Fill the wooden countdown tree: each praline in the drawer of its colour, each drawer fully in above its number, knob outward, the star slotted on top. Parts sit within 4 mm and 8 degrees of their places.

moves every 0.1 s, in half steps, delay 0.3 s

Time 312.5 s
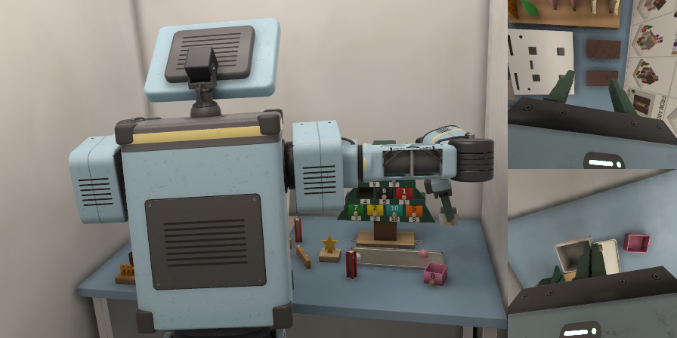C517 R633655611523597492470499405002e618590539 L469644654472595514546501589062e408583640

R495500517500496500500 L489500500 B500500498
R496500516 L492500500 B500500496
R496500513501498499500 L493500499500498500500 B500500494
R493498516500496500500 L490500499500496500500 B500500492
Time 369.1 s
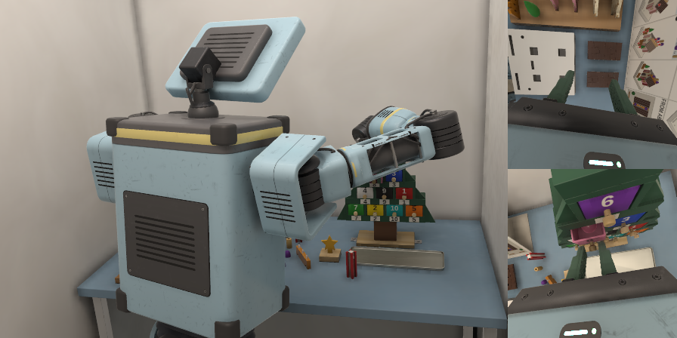C517 R585633642515583553596500473022e601575541 L468644654472595513544501590062e410584668

R502500510
R502500510
R503500511
R503500511
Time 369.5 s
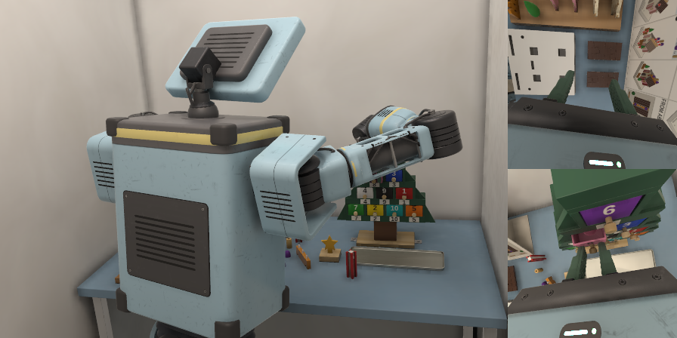C517 R586633645515583553596500473022e600575543 L468644654472595513544501590062e410584668

R502500510
R502500507
R502500504
R503500503
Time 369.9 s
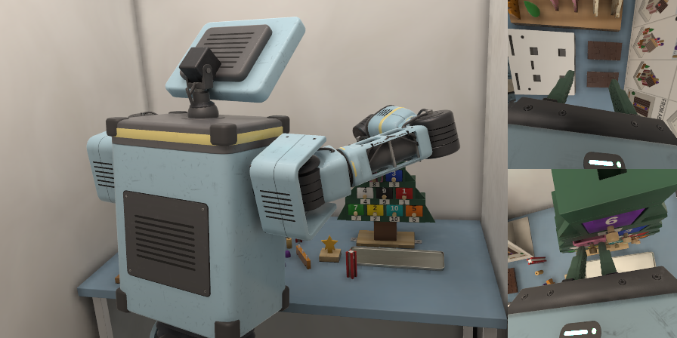C517 R586633647515583553596500472022e599575544 L468644654472595513544501590062e410584668

R502500504
hold
R500502503
R500502503
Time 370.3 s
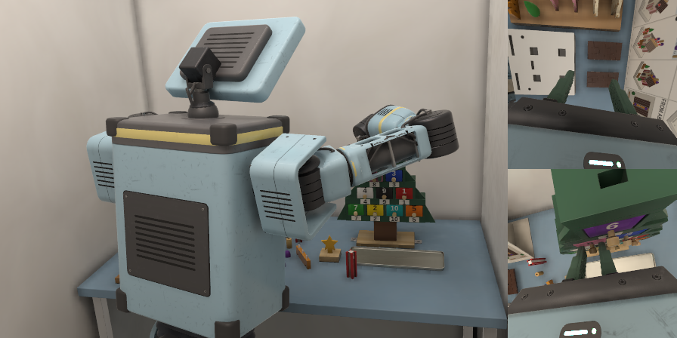C517 R587633648515583553596500473022e599575545 L468644654472595513544501590062e410584668

R502500504
hold
hold
R500500500
hold
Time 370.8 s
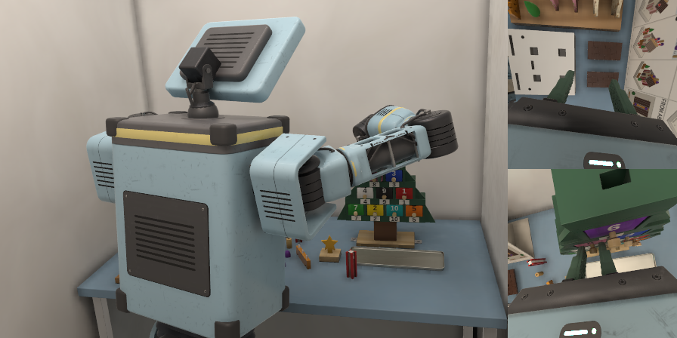C517 R587633648515584553596500473022e599575546 L468644654472595513544501590062e410584668

hold
R501500501
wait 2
R497500486500500500504
R492500471
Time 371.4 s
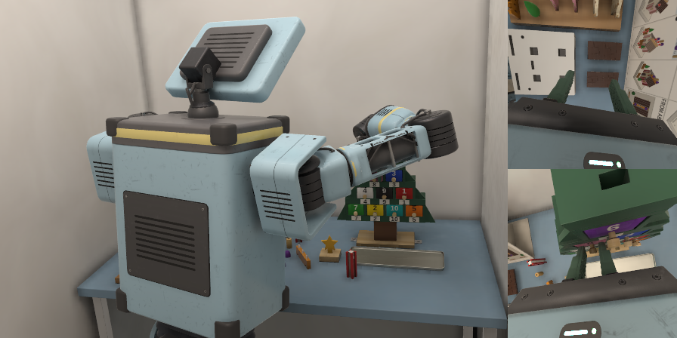C517 R587633648515583553596500473022e599575545 L468644654472595513544501590062e410584668

R487500452500502500500
R483502445500504500500
R480508457499516501500
R477516472499526501500
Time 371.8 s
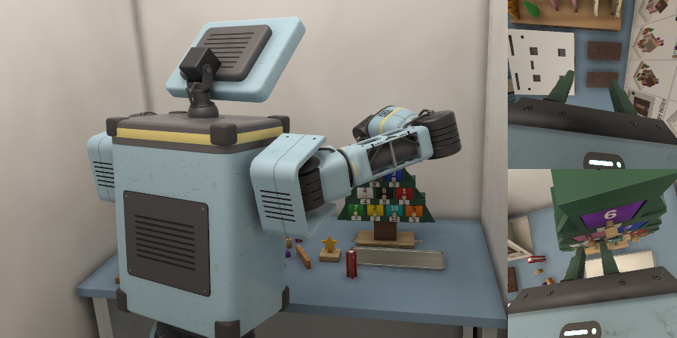C517 R585633642516583553596500472026e601575541 L468644654472595513544501590062e410584668

R474520487497532500500
R473522491496534502500
R474522492497536503500
R477522495497536503500
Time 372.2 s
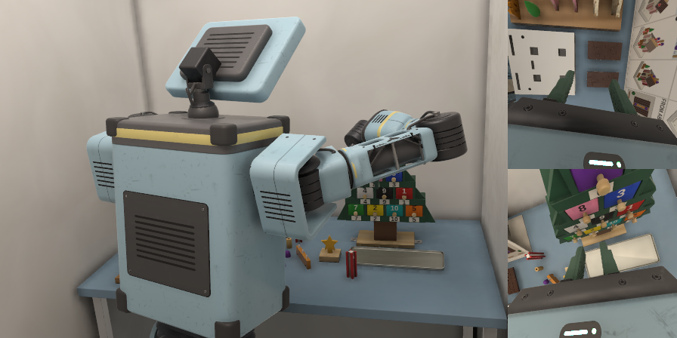C517 R580636635524584549590500456026e601575540 L468644654472595513544501590062e410584668

R479520494496536502500
R479518494497536500500
R479520491499536501500e480502539
R477520489497536503500
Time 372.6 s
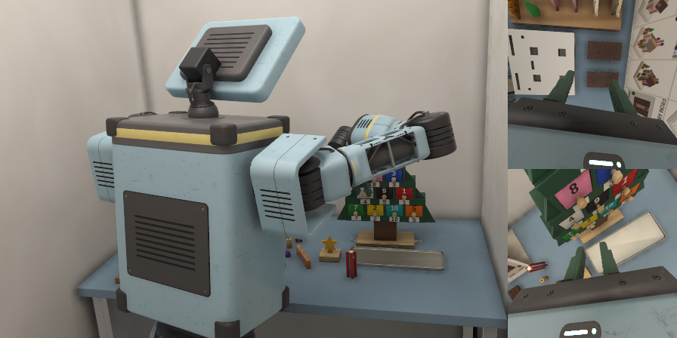C517 R575641634534586539575500434026e598577549 L468644654472595513544501590062e410584668

R479520491497534503500
R477524492499534504500
R479524494499536504500
R477520495499536501500
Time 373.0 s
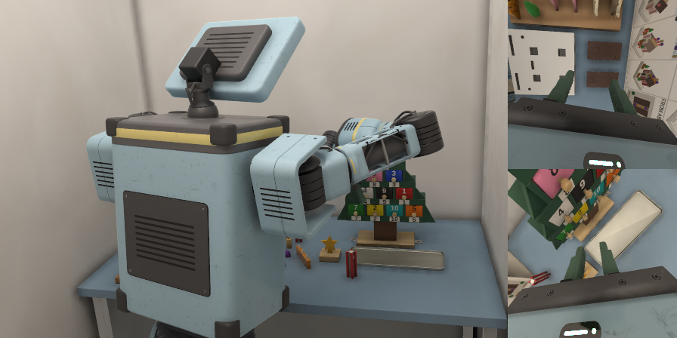C517 R570645632542587527555500416026e593578558 L468644654472595513544501590062e410584668

R476522494499536501500
R477524492500534503500
R474528495499536504500
R472532501499536504500
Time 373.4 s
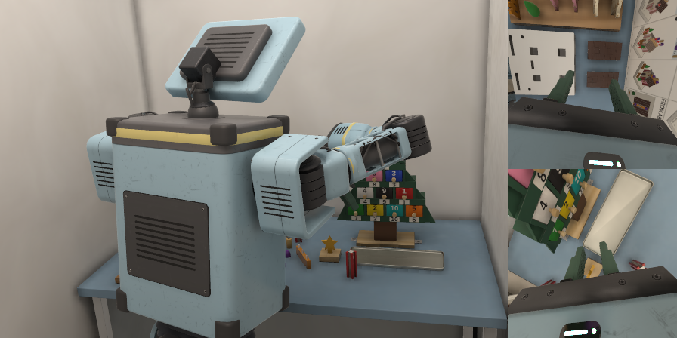C517 R565650631546588515531500405026e588582565 L468644654472595513544501590062e410584668

R468536505500534503500
R466540507500534503500
R468540508500532503500
R471538508500530503500
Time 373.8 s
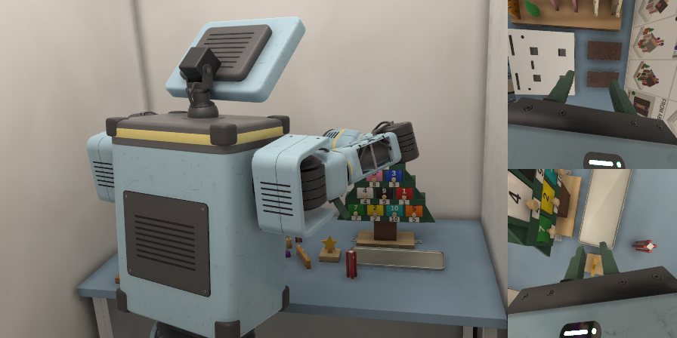C517 R560656630546589503505500400026e583587572 L468644654472595513544501590062e410584668

R478534506501526501500
R480528503500522500500
R484522502499516501500
R486516503500512503500
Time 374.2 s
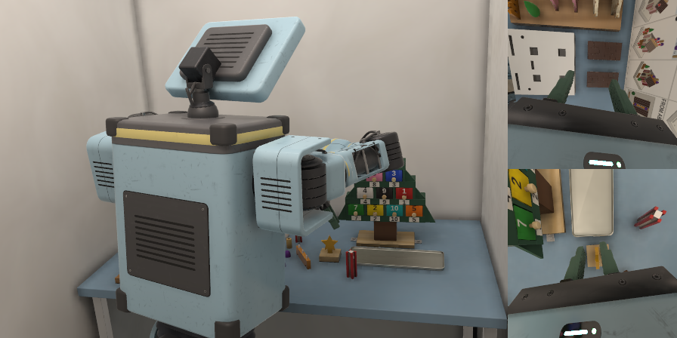C517 R553665632544590492482500402026e576594578 L468644654472595513544501590062e410584668

R494508503
hold
hold
R497510500
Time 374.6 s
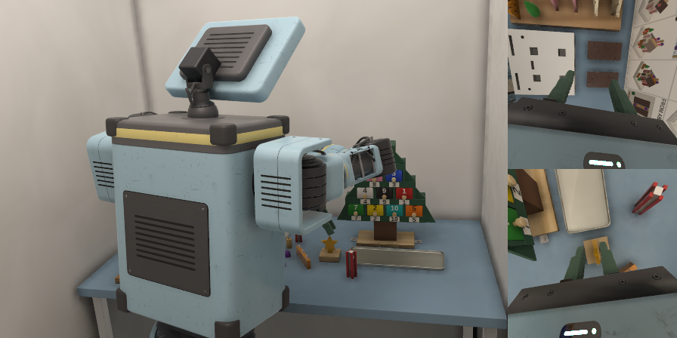C517 R551668633542590488473500404026e573597580 L468644654472595513544501590062e410584668

R493520499
R491528497
R493526499
R496528499
R499528499
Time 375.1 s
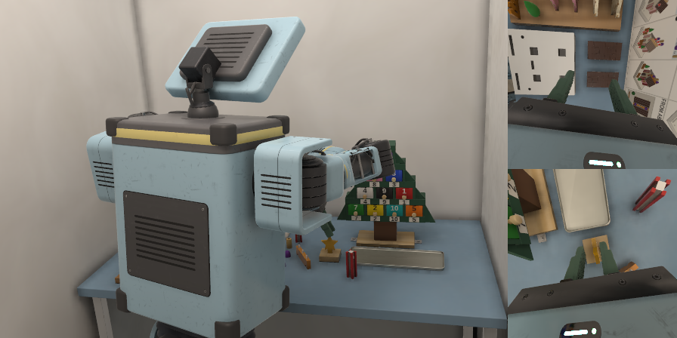C517 R550671632542590488473500404026e572599581 L468644654472595513544501590062e410584668

R500526500
R500520500
R501512499
hold
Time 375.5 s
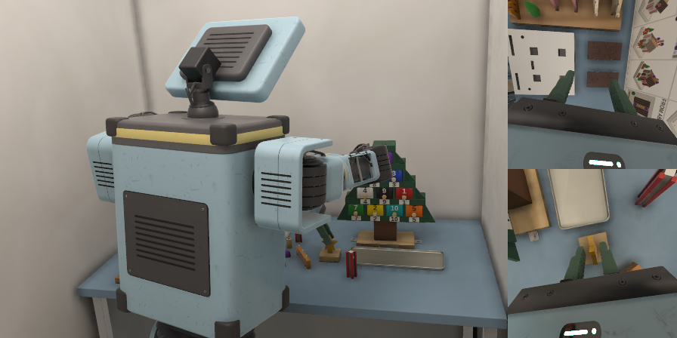C517 R549677632542590488473500404026e571603581 L468644654472595513544501590062e410584668

R500500500
hold
R500500500499500499493
hold
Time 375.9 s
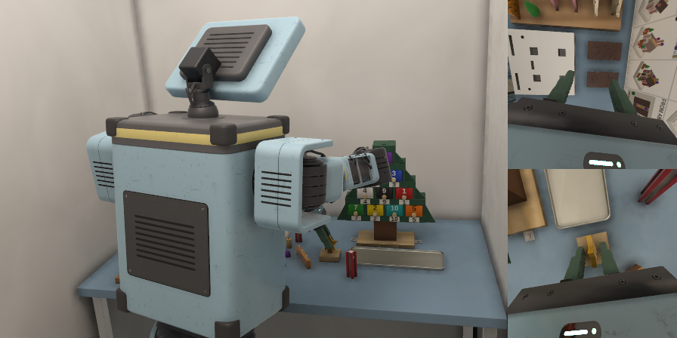C517 R549679632542590488473500404026e571603581 L468644654472595513544501590062e410584668

R500500500500500500493
hold
R500498500501500499495
hold
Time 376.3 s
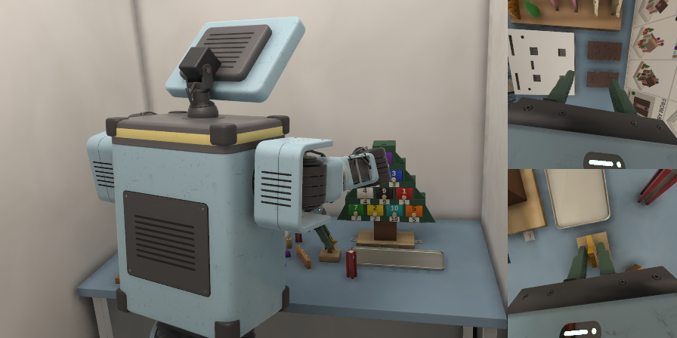C517 R549679632542590488473500404012e570604581 L468644654472595513544501590062e410584668

R500500500500500500497
hold
hold
hold
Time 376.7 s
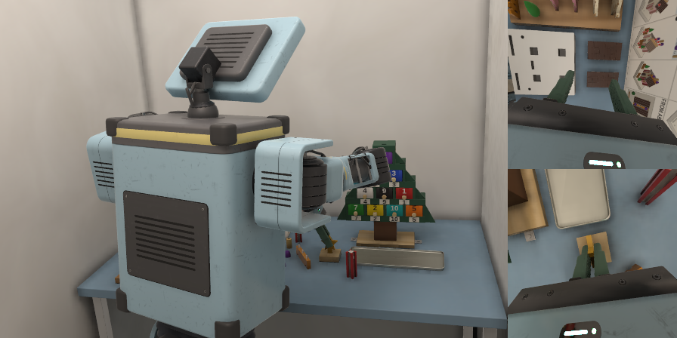C517 R549679632542590488473500404008e570603581 L468644654472595513544501590062e410584668

R499492499
R499484499
R500482500
R500484500
R500484500
R500484500
